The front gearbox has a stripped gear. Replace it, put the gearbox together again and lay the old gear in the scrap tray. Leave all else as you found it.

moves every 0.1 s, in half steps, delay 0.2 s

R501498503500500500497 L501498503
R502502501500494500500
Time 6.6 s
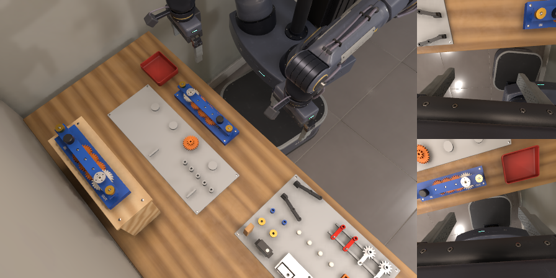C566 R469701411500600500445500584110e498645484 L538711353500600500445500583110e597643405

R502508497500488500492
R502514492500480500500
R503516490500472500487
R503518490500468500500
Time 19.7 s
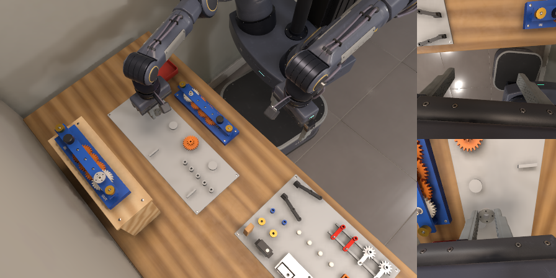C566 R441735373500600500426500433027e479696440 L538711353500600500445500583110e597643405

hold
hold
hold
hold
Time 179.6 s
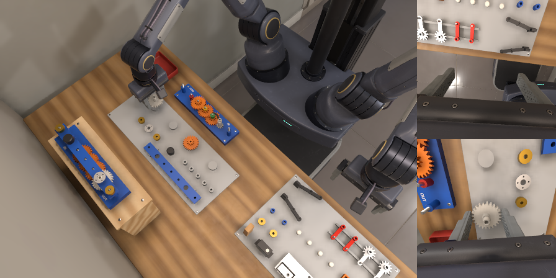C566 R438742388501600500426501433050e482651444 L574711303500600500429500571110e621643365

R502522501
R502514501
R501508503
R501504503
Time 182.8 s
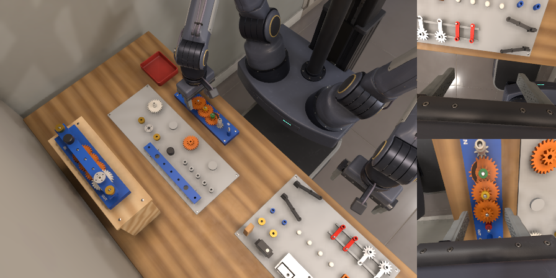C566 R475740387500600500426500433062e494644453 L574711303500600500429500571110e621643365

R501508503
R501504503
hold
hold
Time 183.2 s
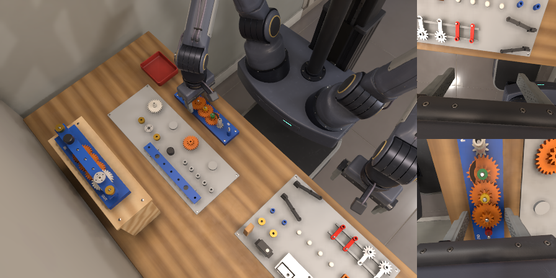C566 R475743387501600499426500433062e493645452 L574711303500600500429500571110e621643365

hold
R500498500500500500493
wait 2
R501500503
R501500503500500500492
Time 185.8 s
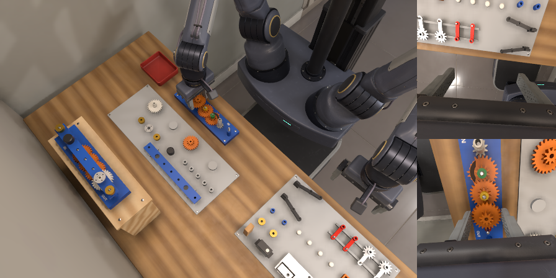C566 R474739387500600500426500433050e494644454 L574711303500600500429500571110e621643365

R501488503
R501488503
R501488503
R502488501
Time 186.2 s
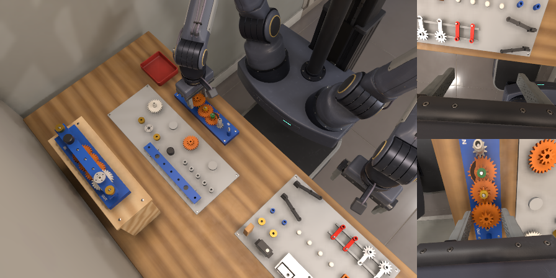C566 R474737387500600500426500433050e495644455 L574711303500600500429500571110e621643365

R502488501
R501488503
R501488503
R502490501
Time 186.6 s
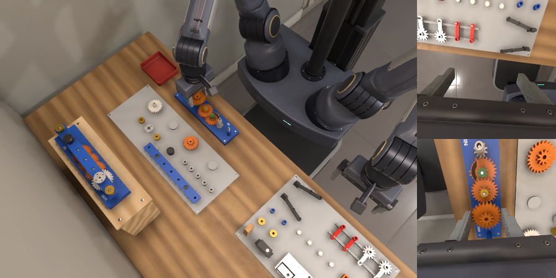C566 R474735387500600500426500433050e496644455 L574711303500600500429500571110e621643365

R502492501
R501494503
hold
hold
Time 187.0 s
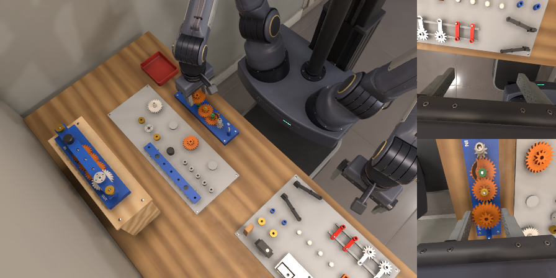C566 R474733387500600500426500433050e496644456 L574711303500600500429500571110e621643365

hold
R486502488
R469504473
R451508460
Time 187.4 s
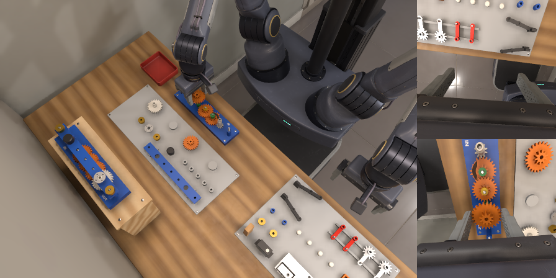C566 R472733385500600500426500433050e495644455 L574711303500600500429500571110e621643365

R442512453
R437516450
R437520450
R449530461
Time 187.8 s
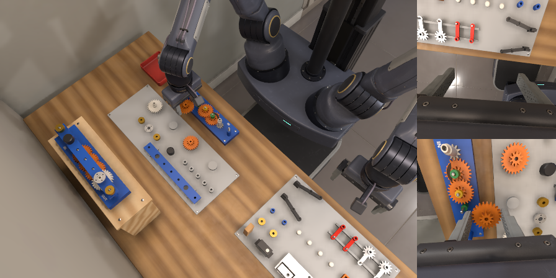C566 R462736377501600500426501433050e488647444 L574711303500600500429500571110e621643365

R465542473
R483542486
R495534497
R501524503
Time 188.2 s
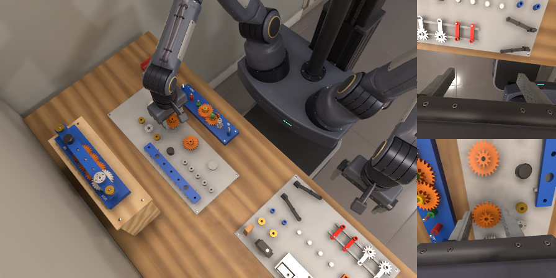C566 R454743370501600500426500433050e482652435 L574711303500600500429500571110e621643365

R501516503
R502508501
R502504501
hold
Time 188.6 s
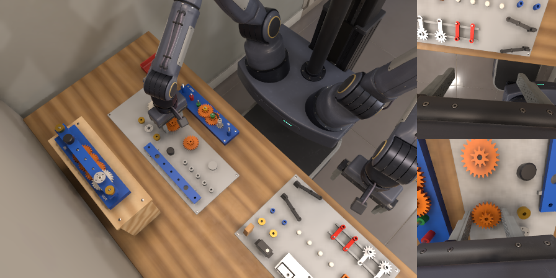C566 R454748370500600500426500433050e481653434 L574711303500600500429500571110e621643365

hold
hold
R502498501500500500515
R502498501500500500511
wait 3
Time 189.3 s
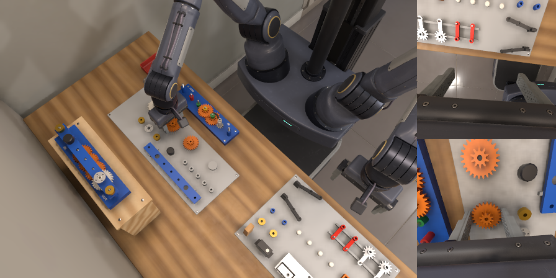C566 R454748370500600500426500433063e481653434 L574711303500600500429500571110e621643365

hold
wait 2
R499478502
R502458504500500500494
R516446509
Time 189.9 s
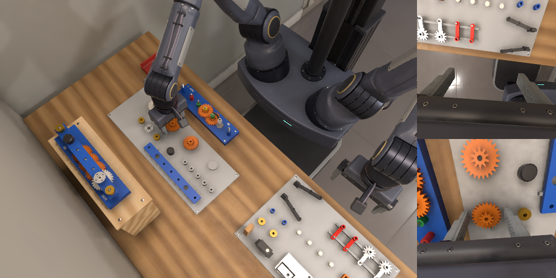C566 R454748370500600500426500433061e482653434 L574711303500600500429500571110e621643365

R532448516500500500481
R552460523
R567470527500500500485
R574478531
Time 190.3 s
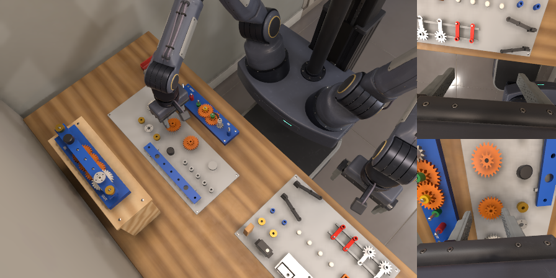C566 R460736373500600500426500433042e487649441 L574711303500600500429500571110e621643365

R574484531500500500496
R573500530
R564516525
R539524516
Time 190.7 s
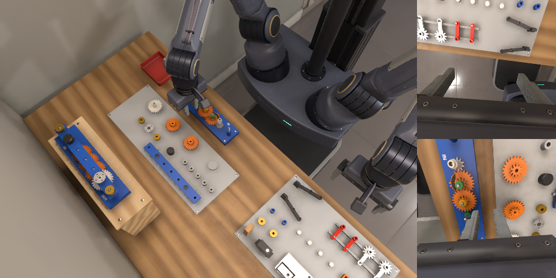C566 R475734379500600500426500433025e493645449 L574711303500600500429500571110e621643365

R518526508
R507522504
R502514501
R501508503
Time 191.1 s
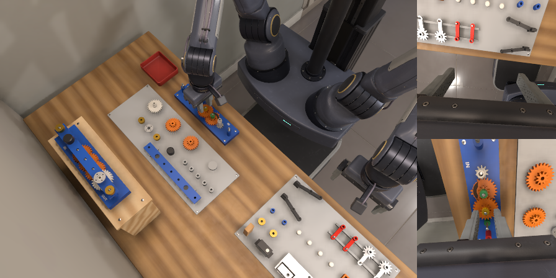C566 R480738381500600500426500433025e494645449 L574711303500600500429500571110e621643365

R501504503
hold
hold
R499500502500500500497
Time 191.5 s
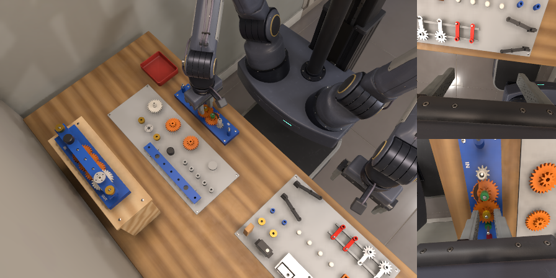C566 R480740381500600500426500433025e494645449 L574711303500600500429500571110e621643365

R499502502500500500485
hold
hold
hold
hold
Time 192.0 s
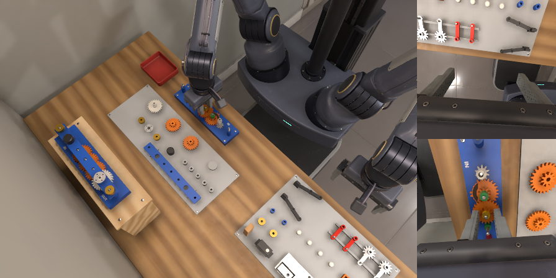C566 R480741381500600500426500433014e493645448 L574711303500600500429500571110e621643365

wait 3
R502496501
R502494501
R502492501
R501488503
R501486503
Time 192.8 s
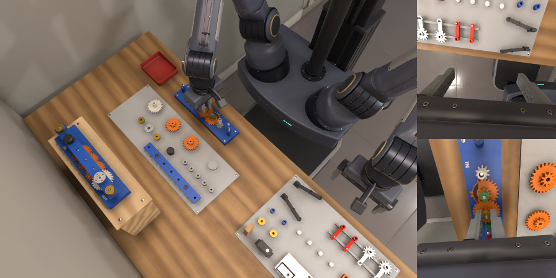C566 R480740381500600500426500433013e494645449 L574711303500600500429500571110e621643365

R501488503
R500488500
R500488500
R501488503
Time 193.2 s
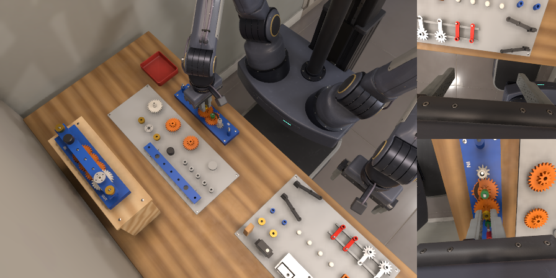C566 R480738381500600500426500433013e494644450 L574711303500600500429500571110e621643365

R501488503
R501488503
R502492501
R502494501
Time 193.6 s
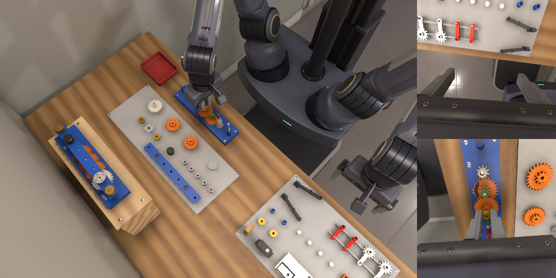C566 R480735381500600500426500433013e495644451 L574711303500600500429500571110e621643365

hold
hold
hold
R487502490
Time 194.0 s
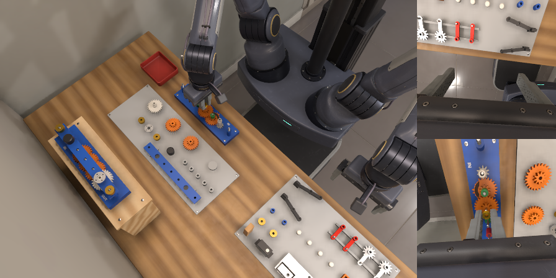C566 R480734381500600500426500433013e495644451 L574711303500600500429500571110e621643365

R475504476
R463510465
R455512458
R451516453
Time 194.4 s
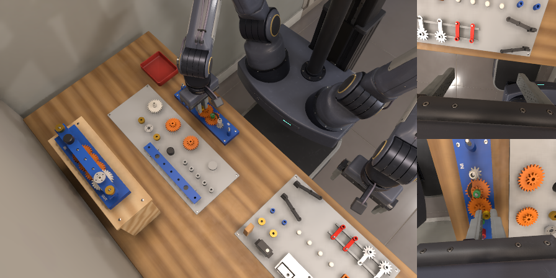C566 R476735376500600500426500433013e492645446 L574711303500600500429500571110e621643365

R454520455
R466532467
R478544478
R490542490e492510474
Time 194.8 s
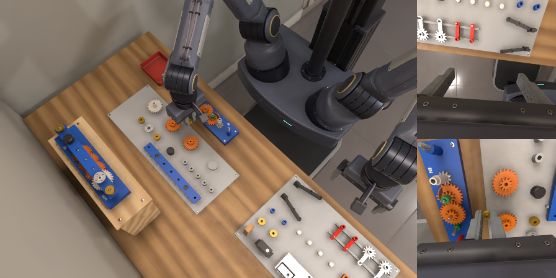C566 R466740367501600500426501433013e486650436 L574711303500600500429500571110e621643365

R498532496
R502520501
R501514503
R499508502
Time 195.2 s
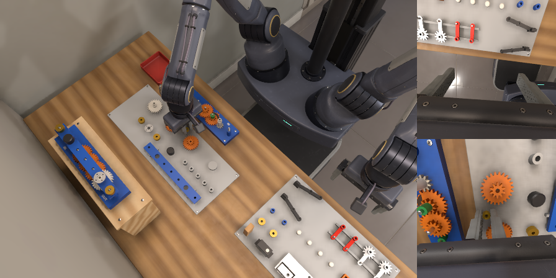C566 R465748365500600500426500433013e485652432 L574711303500600500429500571110e621643365

R501504503
hold
hold
hold
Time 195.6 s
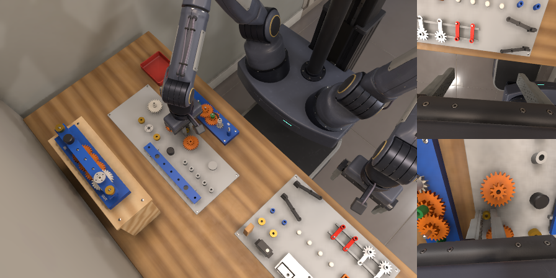C566 R465749366500600500426500433013e484652431 L574711303500600500429500571110e621643365

R500500500500500500514
R500500500500500500510
hold
R501500503
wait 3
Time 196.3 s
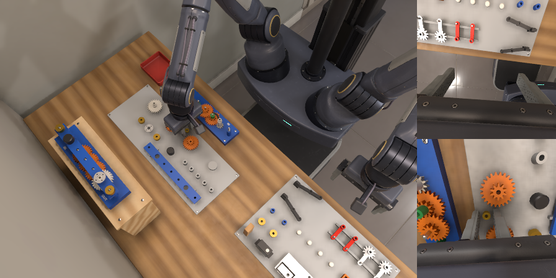C566 R465749365500600500426500433023e484652431 L574711303500600500429500571110e621643365

hold
R501480503
R502460504500500500508
R510446510
R520444521500500500526
R535450536
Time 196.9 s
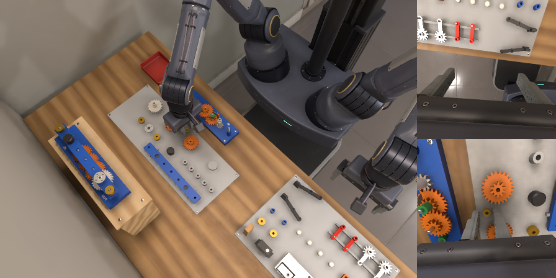C566 R465744366500600500426500433023e486650434 L574711303500600500429500571110e621643365

R545460547500498500523
R551474552
R549490551
R540518539
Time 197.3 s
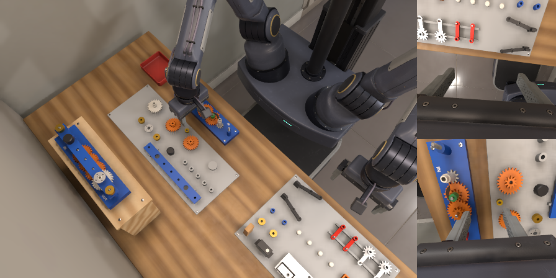C566 R474734375500600500426500433063e492645445 L574711303500600500429500571110e621643365

R527542525
R515546513
R506536506
R501524503
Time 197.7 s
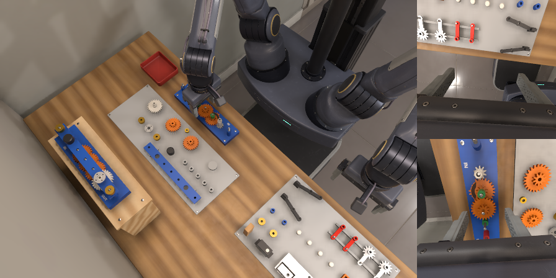C566 R480739380500600500426500432063e494645448 L574711303500600500429500571110e621643365

R501516503
R501508503
R500504500
hold
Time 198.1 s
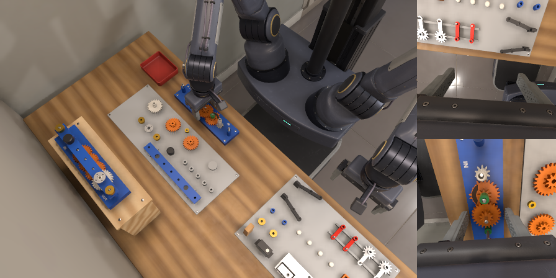C566 R480745381500600500426500433063e493645447 L574711303500600500429500571110e621643365

hold
R501498503
hold
hold
